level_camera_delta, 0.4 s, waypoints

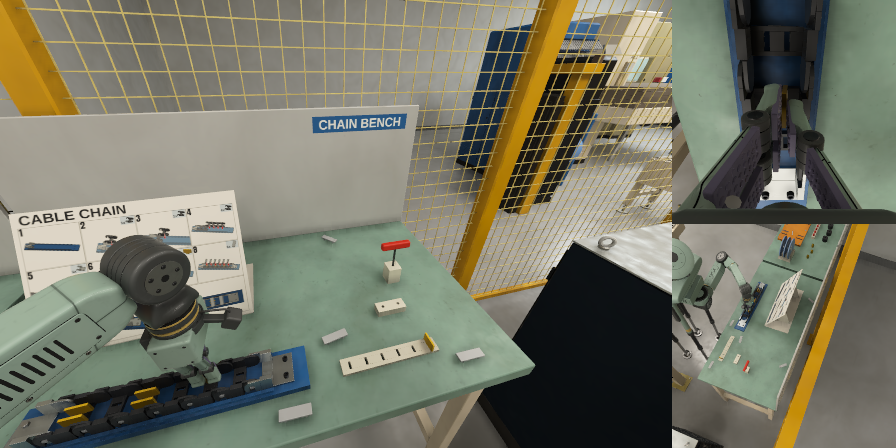R -228 446 232, 0 100 3, -25 -3 97, 3. Base. Head -20 31. Camera 502, 0 52 85, 100 0 0

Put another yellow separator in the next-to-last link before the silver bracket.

R500500500497500500515 B500500500
